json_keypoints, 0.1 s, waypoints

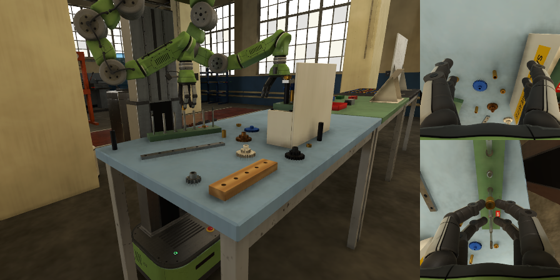R 180 -22 996, 0 0 -100, -93 36 0, 14, tips 19 -14 147, 18 16 147, -18 14 146, -18 -13 146. L 405 368 1013, 0 0 -100, 100 1 0, 126, tips 18 74 147, 18 -74 147, -18 -74 147, -18 74 147. Base. Camera 965 -683 1118, -68 68 -27, 72 70 -3
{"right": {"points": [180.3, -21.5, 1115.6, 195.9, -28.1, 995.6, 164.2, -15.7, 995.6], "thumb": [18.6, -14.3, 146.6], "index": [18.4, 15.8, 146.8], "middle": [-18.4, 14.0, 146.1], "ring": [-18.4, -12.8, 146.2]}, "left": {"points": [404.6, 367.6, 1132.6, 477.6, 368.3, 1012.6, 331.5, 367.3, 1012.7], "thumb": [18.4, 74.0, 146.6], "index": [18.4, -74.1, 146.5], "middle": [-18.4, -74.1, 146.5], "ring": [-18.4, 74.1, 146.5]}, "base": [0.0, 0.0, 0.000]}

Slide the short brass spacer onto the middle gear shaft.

{"right": {"points": [180.2, -21.8, 1110.8, 189.5, -25.2, 990.8, 170.9, -17.8, 990.8], "thumb": [18.6, -10.8, 145.6], "index": [18.4, 8.8, 144.8], "middle": [-18.4, 11.5, 145.1], "ring": [-18.4, -10.2, 145.2]}, "left": {"points": [404.9, 367.9, 1132.8, 477.9, 368.6, 1012.8, 331.8, 367.7, 1012.8]}, "base": [0.6, -0.1, 0.000]}
